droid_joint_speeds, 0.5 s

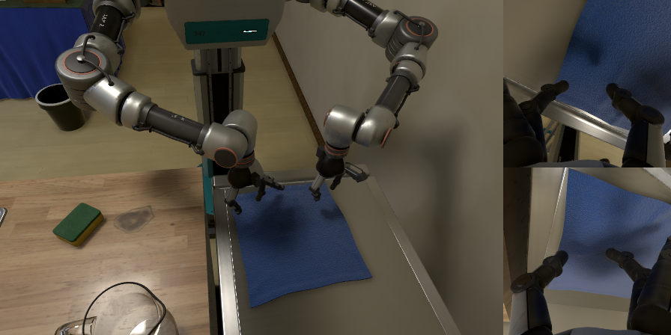R joints 78 19 -96 78 -106 68 129, 594 -29 921, 19 10 -98, -41 91 2, 50, tips 0 -35 145, 23 101 131, 0 33 146, -23 101 131. L joints 80 36 -97 83 -103 73 -16, 598 199 921, 11 3 -99, 40 -92 2, 50, tips 0 35 145, 23 -103 129, 0 -33 146, -23 -103 129. Torso joints 785. Base. Camera 1025 -161 1578, -63 19 -75, 23 97 6

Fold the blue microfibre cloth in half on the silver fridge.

[-0.04, -0.02, 0.09, -0.44, 0.36, -0.02, -1.61, 0.60, 0.000, 0.000, 0.000, 0.000, 0.000, 0.000, 0.000, 0.000, 0.000, 0.000, 0.000, 0.000, -0.06, -0.12, 0.14, -0.49, 0.21, 0.11, 0.64, 0.61, 0.000, 0.000, 0.000, 0.000, 0.000, 0.000, 0.000, 0.000, 0.000, 0.000, 0.000, 0.000, 0.000, 0.000, 0.000, 0.000]
